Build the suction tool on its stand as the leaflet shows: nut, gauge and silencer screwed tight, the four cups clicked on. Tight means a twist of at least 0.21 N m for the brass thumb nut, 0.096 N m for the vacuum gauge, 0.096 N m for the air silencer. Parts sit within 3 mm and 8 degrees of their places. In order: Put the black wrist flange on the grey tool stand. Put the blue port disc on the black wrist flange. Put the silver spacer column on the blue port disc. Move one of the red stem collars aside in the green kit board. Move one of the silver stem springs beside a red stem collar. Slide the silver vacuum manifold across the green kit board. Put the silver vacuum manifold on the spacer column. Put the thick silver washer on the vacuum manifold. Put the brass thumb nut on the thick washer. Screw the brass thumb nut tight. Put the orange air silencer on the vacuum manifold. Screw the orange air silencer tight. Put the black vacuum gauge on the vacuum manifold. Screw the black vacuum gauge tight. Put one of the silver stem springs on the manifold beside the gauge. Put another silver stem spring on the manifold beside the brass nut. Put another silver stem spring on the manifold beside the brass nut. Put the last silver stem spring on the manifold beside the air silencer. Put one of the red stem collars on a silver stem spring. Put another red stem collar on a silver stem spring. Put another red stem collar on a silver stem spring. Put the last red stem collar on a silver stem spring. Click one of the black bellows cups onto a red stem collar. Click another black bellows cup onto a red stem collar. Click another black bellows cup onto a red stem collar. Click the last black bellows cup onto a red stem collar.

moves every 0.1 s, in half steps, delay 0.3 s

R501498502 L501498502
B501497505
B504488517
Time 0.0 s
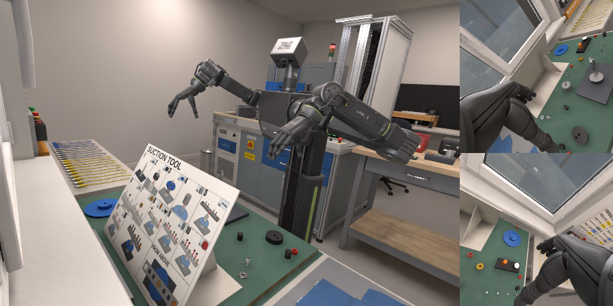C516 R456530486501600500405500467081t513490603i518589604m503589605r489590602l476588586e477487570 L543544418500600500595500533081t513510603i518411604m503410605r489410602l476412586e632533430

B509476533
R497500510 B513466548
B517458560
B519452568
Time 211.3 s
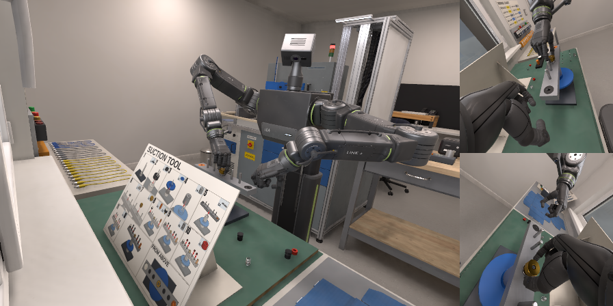C516 R498573458501600501547500412020t512517604i513561605m505536558r492534550l482533546e468483533 L533572420505596526597501477017t514481590i514440592m505463562r492466555l482467550e626528409

R495498505499380498500l500500501e474624480
R496498505499376498500r500500502l501500502
R503498503499374498500
R503498503501374498500e537544413
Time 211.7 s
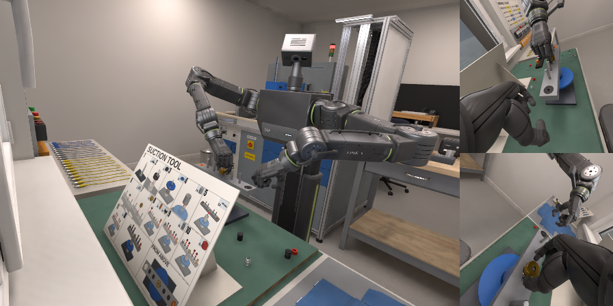C516 R498573457500600501567501426020t513516604i513562605m505536562r492533553l482533548e461498536 L533572420505596526597501477017t514481590i514440592m505463562r492466555l482467550e626528409

R504498501501380498500l500500501e551510406
R501498502500414500500
R502498501500452500500
hold
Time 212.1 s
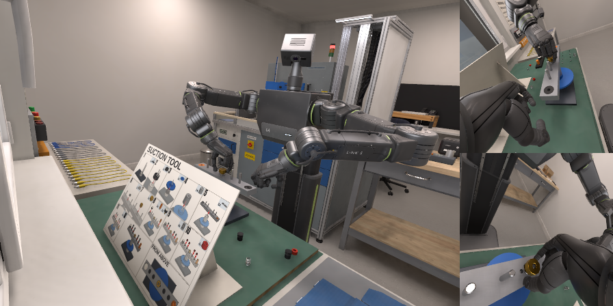C516 R498573458500600500600500495020t513516604i513562605m505536562r492533555l483533550e462511527 L533572420505596526597501477017t514481590i514440592m505463562r492466555l482467550e626528409

hold
hold
hold
R501498504t500505500i500496500
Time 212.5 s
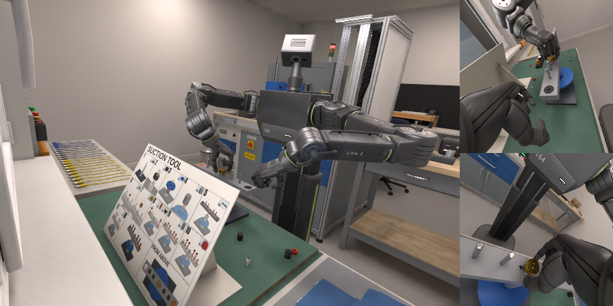C516 R498573457500600500595500532020t513516604i513562605m505536562r492533555l482533550e467511518 L533572420505596526597501477017t514481590i514440592m505463562r492466555l482467550e626528409

Rt500510500i500491500
Rt500504500i500497500
R501500504t501507499i501494499m500500498r500501498l500500498
R501500504t501511497i502489497m500500497r500500497
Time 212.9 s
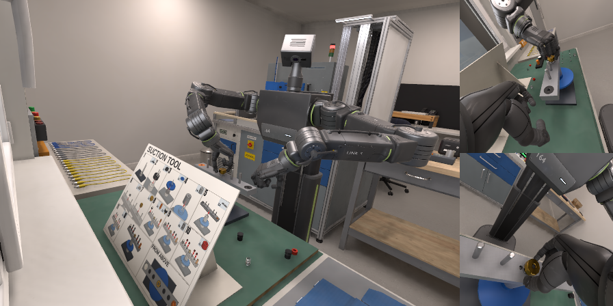C516 R498573458500600501594500533017t513518604i513560605m505536562r492533555l482533550e468510518 L533572420505596526597501477017t514481590i514440592m505463562r492466555l482467550e626528409

Rt501512497l501500498
Rt501513497i502487497m500500497r500500498l501500498
Rm500500497r500500498
R501498504500520500500r500500498l500500498
R501498504500558500500i501488497m500500497r499500498l500500498e477488539
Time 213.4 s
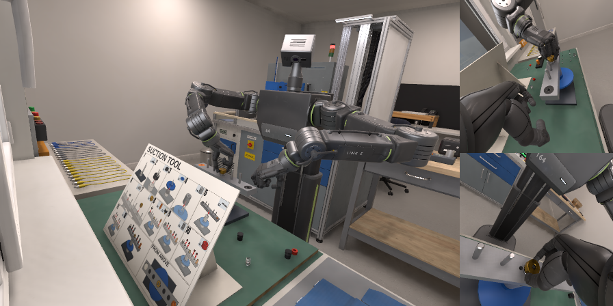C516 R498573458500600501594500533012t513522604i513557605m506536559r492534553l482533548e467510518 L533572420505596526597501477017t514481590i514440592m505463562r492466555l482467550e626528409

R501498504500594500500
R501498504500616500500t502514496m500500498r500500498l500500498e464464577
R499500504500624500500
R499498502498626499500t504513497m500501498r500501498l500501498
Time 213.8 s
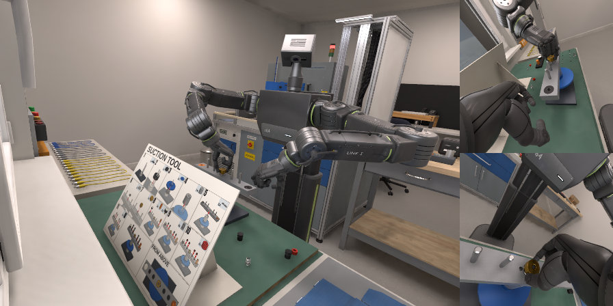C516 R498573458500600501596500528012t512522604i513557605m506536556r492533551l483533546e466510520 L533572420505596526597501477017t514481590i514440592m505463562r492466555l482467550e626528409

R499498502498626499500
R501498502498626499500e530386521
R501496504497604497500
R501496504497566497500
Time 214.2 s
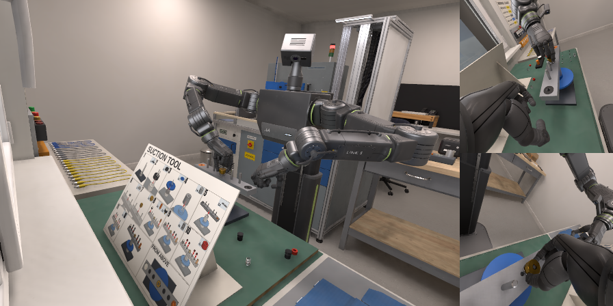C516 R498573458499600502591502458012t511522604i513557605m506537554r492534549l482533544e461503533 L533572420505596526597501477017t514481590i514440592m505463562r492466555l482467550e626528410

Rr500501499l500501500
hold
hold
hold
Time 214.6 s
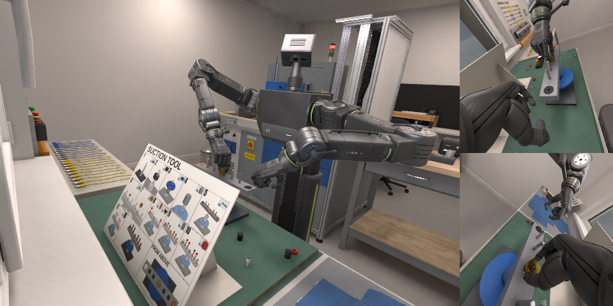C516 R498573458500600501553501416012t512522604i513557605m506537553r492534548l482534543e467485534 L533572420505596526597501477017t514481590i514440592m505463562r492466555l482467550e626528409

Rt502510498i501491498r500501500
Rt500503499i500497499
Rt500499500i500501500r500499500
Rt500499500i500501500r500499500
Rt500498500i500502500
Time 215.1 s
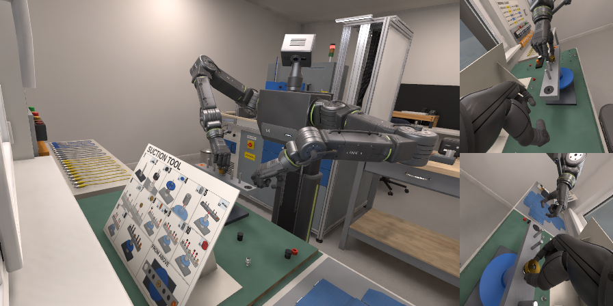C516 R498573458501600501547500412013t512522604i512558605m506537553r492536547l482535543e468483534 L533572420505596526597501477017t514481590i514440592m505463562r492466555l482467550e626528409

Rt500498500i500502500
Rt500496500i500504500
Rt500496500i500502500m500499503r500500502l500500501
Ri500502500m500499506r500499503
Rm500499507l500498504
Rm500500505r500499505l500499503
Rt501500500m500500504
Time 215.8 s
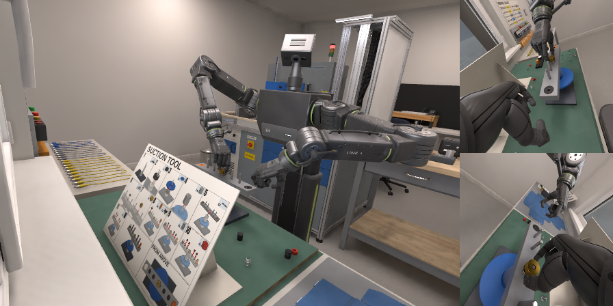C516 R498573458501600501547500412020t512517605i512562605m506537554r492535548l482535544e468483534 L533572420505596526597501477017t514481590i514440592m505463562r492466555l482467550e626528409

R501500502500494500500l500500501
R503500503500462500500r500500502l501499503
R501498502500424500500e436636530
R496500505500394500500
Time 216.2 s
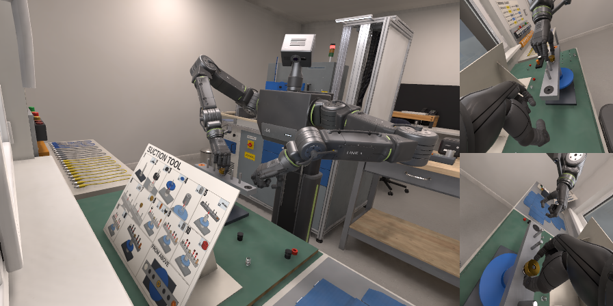C516 R498573458501600501547500412021t512516605i512563605m506536561r492533553l482534547e468483534 L533572420505596526597501477017t514481590i514440592m505463562r492466555l482467550e626528409

R492500506499380498500e477624479
R496500505499376498500e504588447
R503498503499374498500
R506496502501374498500e538540409
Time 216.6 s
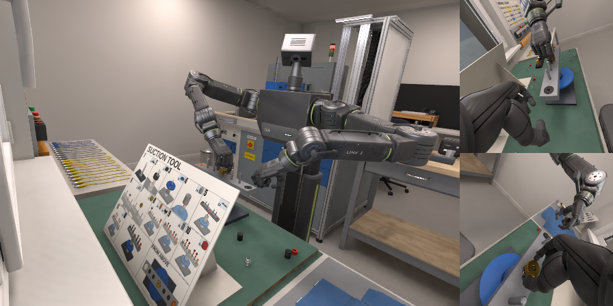C516 R498573458499600502573502431021t513516605i512563605m506536562r492533555l482533550e460499537 L533572420505596526597501477017t514481590i514440592m505463562r492466555l482467550e626528409

R506498502501380498500e549508404
R504498501501414498500
R502498501500452500500
hold
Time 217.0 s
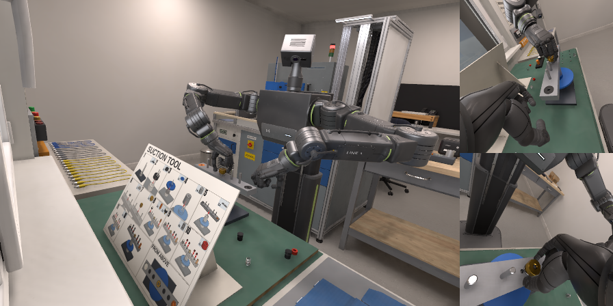C516 R498573458500600501600500504021t513516605i512563605m506536562r492533555l482533550e462511528 L533572420505596526597501477017t514481590i514440592m505463562r492466555l482467550e626528409

hold
hold
hold
Rt500505500i500494500
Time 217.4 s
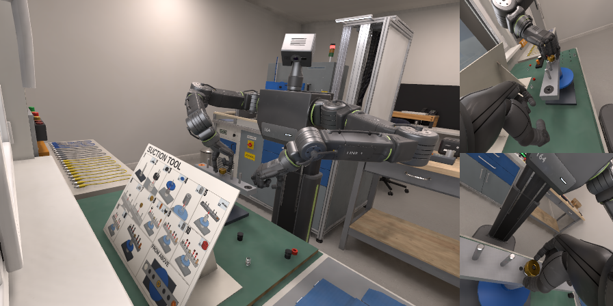C516 R498573458500600501595500532021t513516605i512563605m506536562r492533555l482533550e467511519 L533572420505596526597501477017t514481590i514440592m505463562r492466555l482467550e626528409

R502500501i501490500
Rt500505500i500495500
R501500502500506500500t500504500i500499500
R499500502500538500500t500504499i500495499e487488523
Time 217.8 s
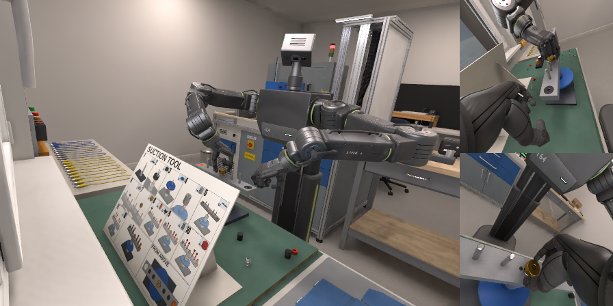C516 R498573458500600501595500533017t513518605i512560605m506536562r492533555l482533550e467511518 L533572420505596526597501477017t514481590i514440592m505463562r492466555l482467550e626528410

R499500504500576500500t500508498i501490497m500500499r500501499l500501499
R499500504500608500500t501513497i502485496m500500497r500500497l500500498
R499498504500622500500t501513497e465462582
R499498504498626499500t502513497m500500497r500500498l501500498
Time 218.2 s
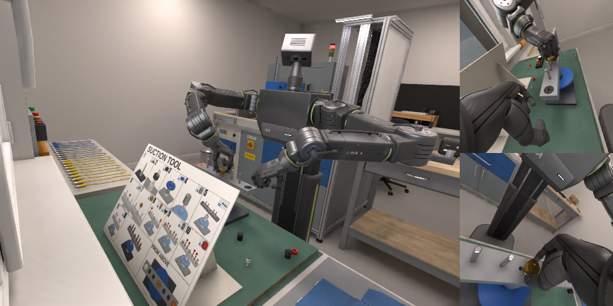C516 R498573458500600501596500528014t513520605i512558606m506536562r492533555l482533550e467510519 L533572420505596526597501477017t514481590i514440592m505463562r492466555l482467550e626528409

R499498504498626499500t503513497m500500497r500500498l501500498e486438567
R501498502498626499500r500500498
R503498503497618497500t503512497i502486496m500500497r500500498l500500498e551364495
R501496504497586497500
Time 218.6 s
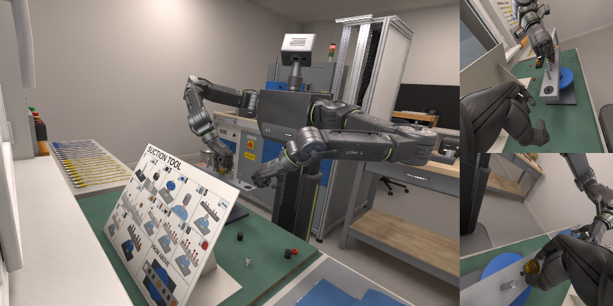C516 R498574458499600502591502458012t511522604i513556605m506536558r492534552l483533547e461504531 L533572420505596526597501477017t514481590i514440592m505463562r492466555l482467550e626528409

Ri502488496m500500497r500500498l500500498
Rt504514496l500501498
hold
Rt504513497i501490497m500501499r499501499
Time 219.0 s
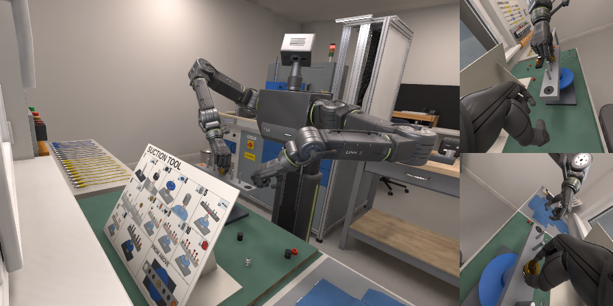C516 R498574458501600501551500414012t511521604i513555605m506536555r492533550l483533545e466486534 L533572420505596526597501477017t514481590i514440592m505463562r492466555l482467550e626528409

Rt504510498i501490498l500501499
Rt503505499i500493499
Ri500494499m500500501r500501500l500501500
R503498505l500500501
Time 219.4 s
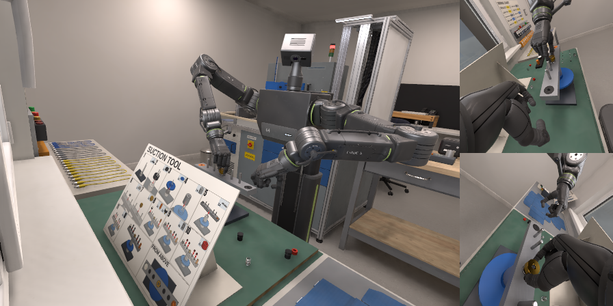C516 R498573458501600501547500412012t512522604i513556605m506537553r492534548l482534544e469482533 L532572420505596526597501477017t514481590i514440592m505463562r492466555l482467550e626528409

Rm500500502r500501501
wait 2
Rt501503499i500497499
Rt499500500i500499500m500500499
Rt500499500i500501500r500500499
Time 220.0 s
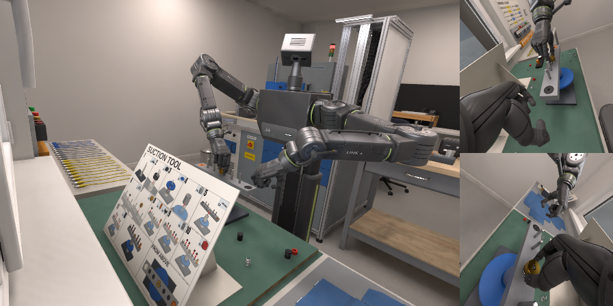C516 R498573458501600501547500412014t512521604i512557606m506537555r492535549l482535544e469482532 L533572420505596526597501477017t514481590i514440592m505463562r492466555l482467550e626528410

R501498502t500498500i500502500
Rt500498500i500502500
Rt500497500i500503500
Rt500497500i500505500m500499503r500499502l500499502
Ri500503500m500500505r500499504l500499503
Rm500499506r500499503
Rm499500505l500500503
Rm499500504r500500502
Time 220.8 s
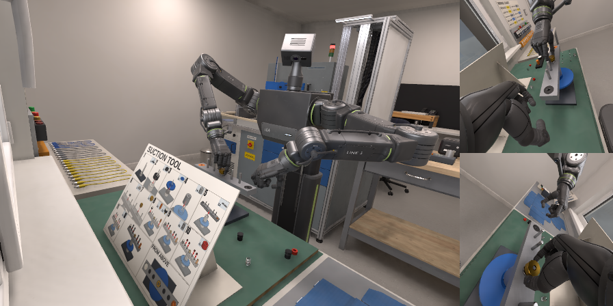C516 R498573458500600501547500412018t512518604i512560606m506537554r492535548l482534544e469482532 L533572420505596526597501477017t514481590i514440592m505463562r492466555l482467550e626528409

hold
R501498502500480500500l500500501
R501500502500442500500r500500502
R499500504500406500500e432652529
